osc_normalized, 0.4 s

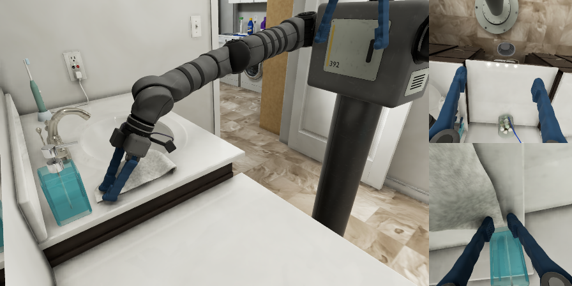R 852 -72 916, 57 2 -82, -3 100 0, 25. L 318 119 1229, 0 0 -100, -4 100 0, 124. Camera 873 480 1301, -44 -76 -47, -86 51 -3

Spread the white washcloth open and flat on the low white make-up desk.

[-0.004, 0.003, -0.001, 0.000, 0.000, 0.000, 0.59, 0.000, 0.000, 0.000, 0.000, 0.000, 0.000, -1.00]
